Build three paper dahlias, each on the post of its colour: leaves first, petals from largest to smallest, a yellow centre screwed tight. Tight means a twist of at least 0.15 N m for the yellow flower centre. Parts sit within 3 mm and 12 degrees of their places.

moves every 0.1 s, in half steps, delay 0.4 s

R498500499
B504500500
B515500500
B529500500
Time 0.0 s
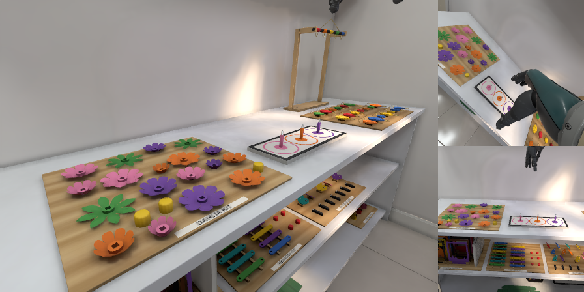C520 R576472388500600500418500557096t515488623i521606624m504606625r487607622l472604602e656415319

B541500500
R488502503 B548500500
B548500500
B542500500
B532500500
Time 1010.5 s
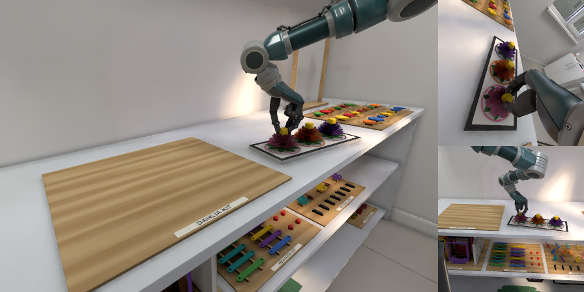C520 R545547409500600500598500522018t516530624i524561625m507563625r490543556l478542551e590467375

R501504498t506532487i497483494m499485494
R500504496
Rt505532487
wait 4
R502504496500502500500
R502504496500506500500
R500504496500510500500
R500504496500514500500
R500504496500514500500
R500504496500514500500
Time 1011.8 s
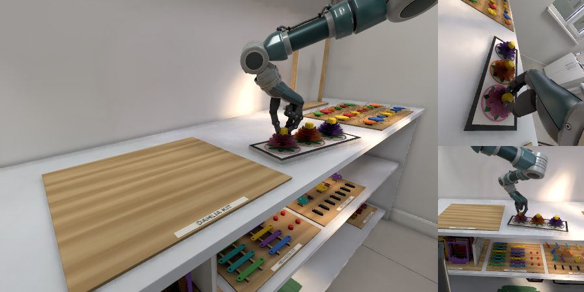C520 R545547409500600500598500521017t515530624i524561625m506562625r490543556l478542551e590468375

R500504496499514502500
R500504496499514502500
R501504494500516500500
R501504494500516500500
R500504496500514500500
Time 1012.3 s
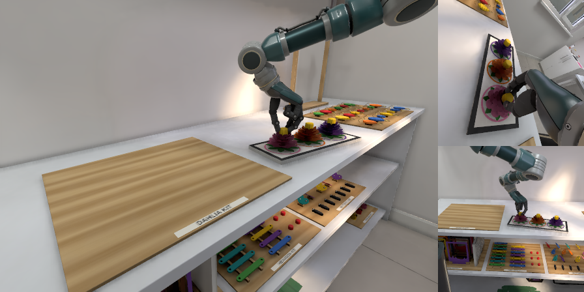C520 R545547409500600500600500510017t514530624i524561625m506563625r490543556l478542551e588470375

R501504494498514499500
R501504494498514499500
R501506494500514500500
R501504494499514502500
R501504494499514502500
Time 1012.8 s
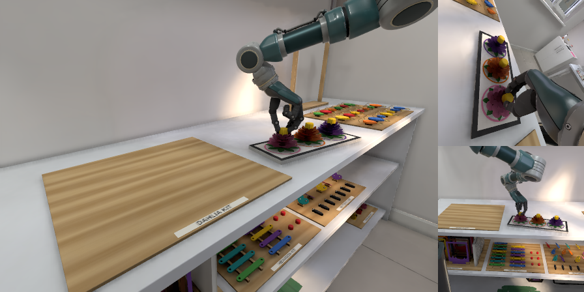C520 R545547409500600501600500498017t514530624i524561625m506563625r490543556l478542551e587471374

R501504494500514500500
R501504494500516500500
R501506494500516500500
R501504494500512500500
hold
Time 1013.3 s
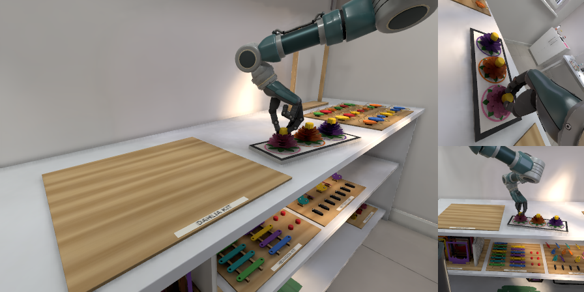C520 R545547409500600500599500485017t514530624i524561625m506563625r490543556l478542551e586473374

R501504494498504499500
hold
Rt508532486i497483493l501500499
R499504493499502502500
hold
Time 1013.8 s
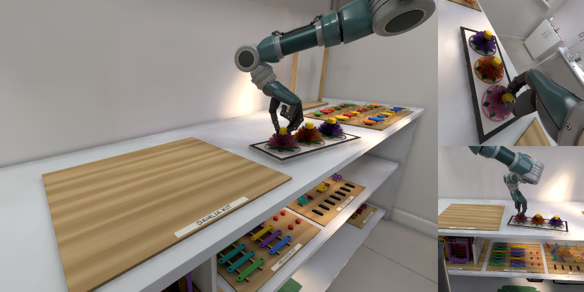C520 R545547409500600501597500476017t514530624i524561625m506563625r490543556l478542551e585474374

R501504494500502500500
hold
hold
Rt504517495i498491497m500492497
R501502494t500499500i500499500m500499500
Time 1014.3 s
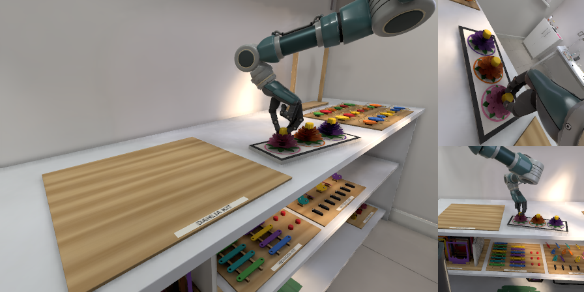C520 R545547409500600500597500474017t515530624i524561625m506563625r490543556l478542550e585475374

R501500494i500501500m500501500
Rt500499500i500502500m500502500
R498500495500496500500t500499500i500502500m500502500
R500500496500488500500t500498500i500503500m500503500
R500498496500478500500t500494500i500508500m500507500r500498504l500498503
R502496496500470500500t501495500i499509500m500505500l500499503
R501496498500466500500t501497500i499505500m500504500r500499505l501499504
R501498498500466500500r500499503l501499503
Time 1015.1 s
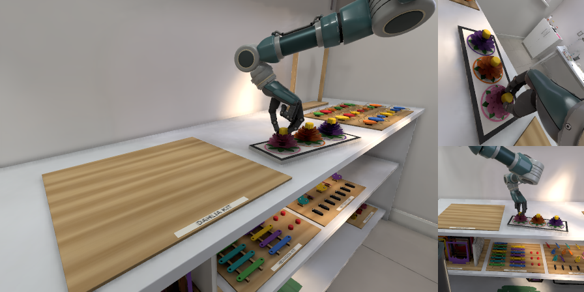C520 R545547408500600500597500475022t514527624i525563626m506565625r490543556l478542550e585475374

R501498498500464500500l501497504
R499498497500464500500r500500502l501498503
R499500497500466500500r500500502
R502500496500466500500t500501500l500500501
R502500496500464500500r500500502l500500501
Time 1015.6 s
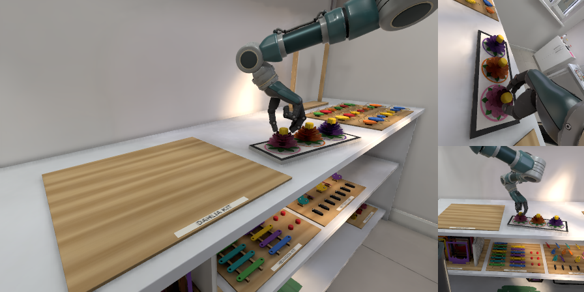C520 R545547408501600500600499502034t515522624i524572626m506571625r490541561l478540555e588471374

R501498498501464503500r500500502
R500498496501466503500l500501501
R500498496500468500500r500500502
R501500498500474500500r500499501l500501501
R501500498500484500500
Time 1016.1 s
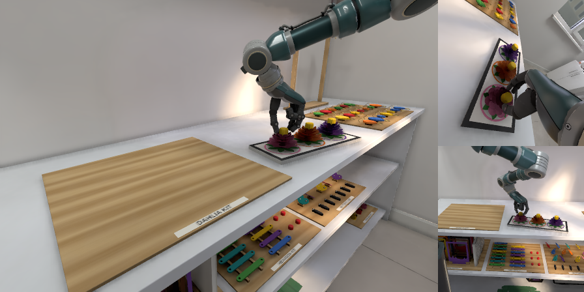C520 R545547408501600500593500537033t515523624i524571626m506571625r490541564l479538558e592465375

hold
R499498497500498500500
hold
hold
Rt500503500i500497500m500497500
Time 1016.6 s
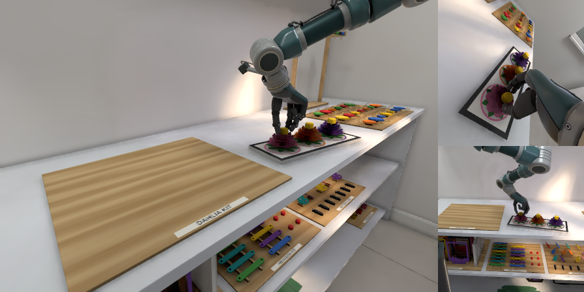C520 R545547408500600500582500557033t515523624i524571626m506571625r490540566l479539559e594461376

Rt500505500i500494500m500495500
R501498498m500495500
Rt500504500i500494500m500495500
Rt500504500i500501500m500495500
Rt500504500m500495500
Rt500505499i499495499m500498499
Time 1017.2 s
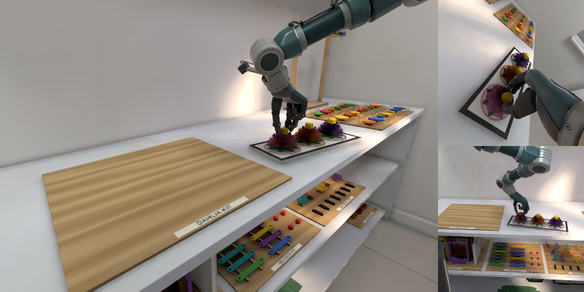C520 R544547408500600500582500558026t515526624i524567626m506567625r490540566l479539559e594460376

R501500498t501517494i499488497m500492496r500501498l500500498
Rt503528489i498483495m499487493r500500497
Rt503528489i498486495l501500497
Rt502521493i498490497m500491496r500500497
Rr500500497l501501498
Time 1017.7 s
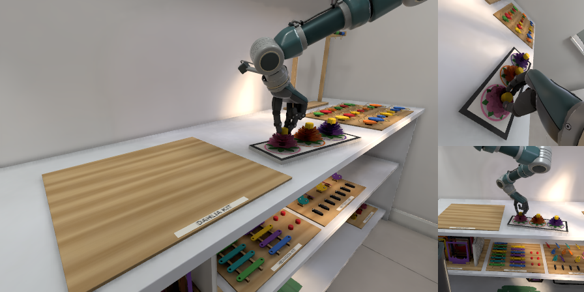C520 R545547408500600500582500558020t515529625i523565626m506564626r490540566l479539559e595460376

Rl500500498
Rr500500497l500500498
hold
Rr500501497l500501498
hold
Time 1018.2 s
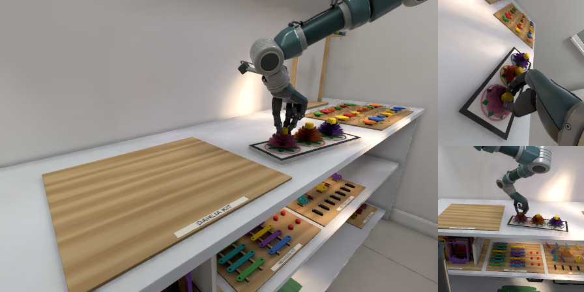C520 R545547408500600500582500558018t515530624i524563625m506563624r490540562l479540556e595460376

hold
Rr499501498l500501498
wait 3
R501502498t503521493r500502499
R501504498
R501506498t503523491i498489496
Rt504526490i498487496m499489496
Rt504529488i498486495m499488495
R501506498500502500500t505530488i498485495m499487495
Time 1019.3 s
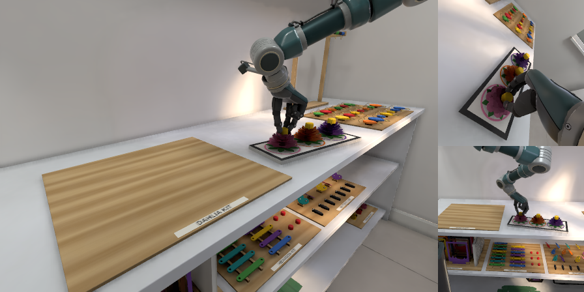C520 R545547408500600500582500558018t515530624i524563625m506563624r490542556l478541551e594461376

hold
R501504498500506500500
R501504498500512500500
R501504498500514500500
R502504496500514500500
R502504496500514500500
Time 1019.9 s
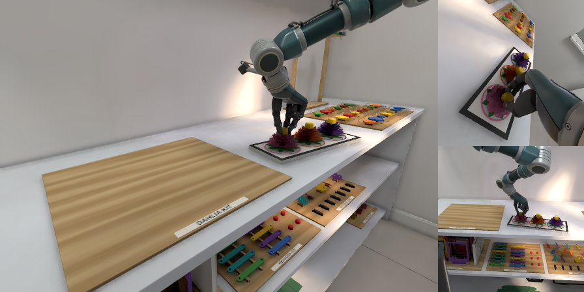C520 R545547408500600500582500557017t515530624i524562625m505562624r490543555l478541551e594461375

R502504496500516500500
R502504496500516500500
R502506496500514500500
R502506496500512500500t508530487
R502504495498510499500
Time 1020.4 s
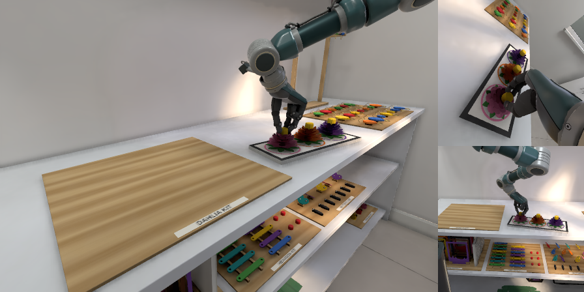C520 R545547408500600500589500546017t513530624i524562625m505562624r490543555l478541551e593464375

R502504496498508499500
R502504496500506500500
R502504496500506500500
R502504496500506500500t510530487i497485494
R502504496500506500500
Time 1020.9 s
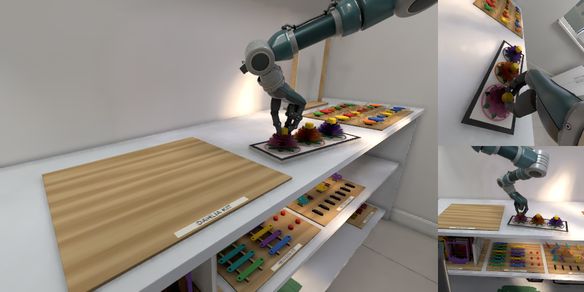C520 R544547408500600500593500537017t513531624i524562625m505562625r490543555l478541551e592466375

R502506496500506500500
R502504496500506500500
R502504496500506500500
R502506496500506500500
R502504496500506500500
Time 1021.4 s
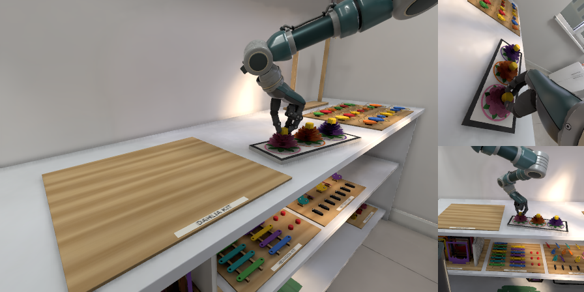C520 R545547408500600500595500533016t513531624i525562625m505562625r490543555l478541551e591467375

R502504496500506500500
R502506496498506499500t511530487i496484494
R502504496498506499500
R502504496500506500500
Rm500489495l501500500
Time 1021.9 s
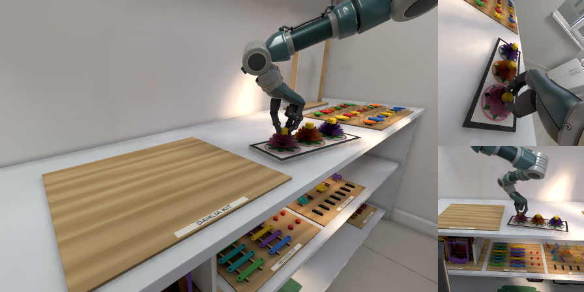C520 R545547408500600500596500529016t513531623i525562625m505562625r490543555l478541551e591468374

R501506498500506500500
R501506498500508500500
R502504496500512500500
R502504496500512500500t507530487l501500500
R502504496500510500500
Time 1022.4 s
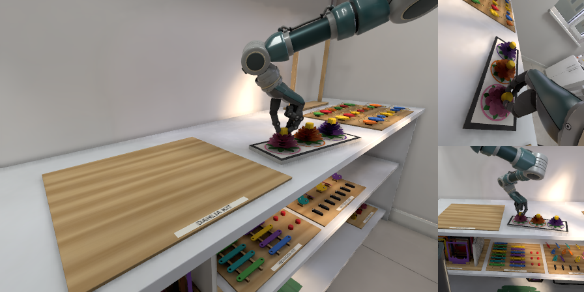C520 R545547408500600500597500525017t516531624i524563625m505561624r490543556l477541551e591469374

R502504496500506500500
R502506496500506500500
R502504496500506500500
R502504496500506500500
R502504496498506499500
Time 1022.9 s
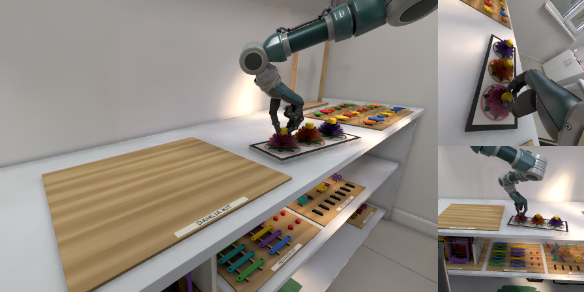C520 R545547408500600500599500517017t516531624i524563625m505561624r490543556l477541551e590470374

R502504496498506499500
R502506496500506500500t506530487i497482493
R502504496500506500500
R502504496500506500500
R502506496500506500500
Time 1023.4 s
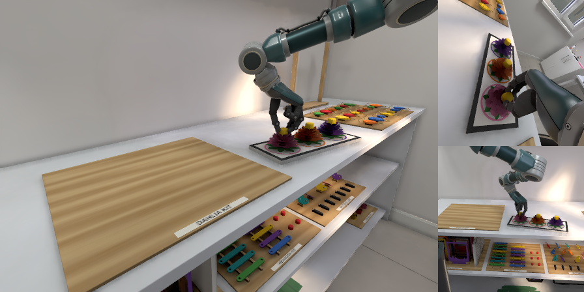C520 R545547408500600500599500513017t516531624i524563625m505561624r490543555l477541551e589471374

R502506496500506500500
R502504496500506500500
hold
hold
hold
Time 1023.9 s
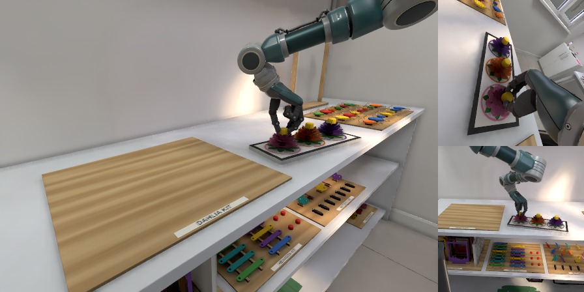C520 R545547408500600500600500508016t515531624i524563625m505561624r490543555l477541551e589472374

R502504496500504500500
hold
R502504496500508500500
R502506496500512500500
R502504495498516499500
R502504495498516499500
